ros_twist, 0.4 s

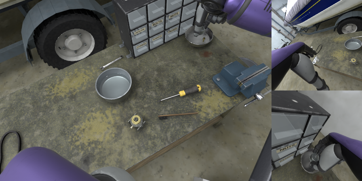R 517 -934 95, 12 -3 -99, -31 -95 -1, 43, tips 27 44 218, 42 113 219, 11 113 220, -18 75 98, -39 73 89. L 650 -128 445, 0 0 -100, -100 0 0, 168, tips 26 18 216, 37 -182 218, 7 -183 219, -22 -184 213, -49 -181 180. Camera 560 -166 771, 23 -43 -87, -95 -29 -11

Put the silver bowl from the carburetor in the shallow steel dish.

right_twist: {linear: {x: 0.004, y: 0.002, z: -0.049}, angular: {x: -0.01, y: 0.01, z: 0.00}}
right_gripper: {position: 0.029}
right_thumb: {thumb_x: 0.000, thumb_y: 0.000, thumb_z: 0.000}
right_index: {index_x: 0.000, index_y: 0.000, index_z: 0.000}
right_middle: {middle_x: 0.000, middle_y: 0.000, middle_z: 0.000}
right_ring: {ring_x: 0.000, ring_y: 0.000, ring_z: 0.000}
right_little: {little_x: 0.000, little_y: 0.000, little_z: 0.000}
left_twist: {linear: {x: 0.000, y: 0.000, z: 0.000}, angular: {x: 0.00, y: 0.00, z: 0.00}}
left_gripper: {position: 0.168}
left_thumb: {thumb_x: 0.000, thumb_y: 0.000, thumb_z: 0.000}
left_index: {index_x: 0.000, index_y: 0.000, index_z: 0.000}
left_middle: {middle_x: 0.000, middle_y: 0.000, middle_z: 0.000}
left_ring: {ring_x: 0.000, ring_y: 0.000, ring_z: 0.000}
left_little: {little_x: 0.000, little_y: 0.000, little_z: 0.000}
